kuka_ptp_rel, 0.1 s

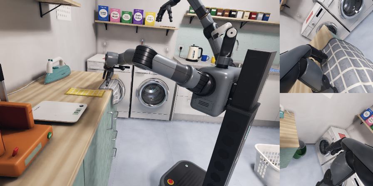R joints 141 42 -84 36 -79 103 -155, 532 -54 1362, 0 0 -100, 100 0 0, 96, tips 17 -13 122, 29 106 124, 6 107 125, -18 107 121. L joints 104 83 -108 97 105 -35 -14, 673 325 917, 18 17 -97, -77 64 -3, 96, tips 20 11 123, 29 -102 125, 6 -105 125, -18 -105 121. Torso joints 504. Camera -252 971 1282, 63 -68 -36, -71 -70 9

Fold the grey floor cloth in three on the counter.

R: PTP_REL {A1 -0.01, A2 0.12, A3 0.03, A4 0.26, A5 0.01, A6 -0.03, A7 0.13}
L: PTP_REL {A1 -1.10, A2 -1.23, A3 0.93, A4 -3.13, A5 1.52, A6 -0.35, A7 -2.75}
L: GRIP(93.6)
L: SET_thumb({thumb_x -1.3, thumb_y -0.7, thumb_z -0.2})
L: SET_index({index_x -0.3, index_y -0.3, index_z -1.0})
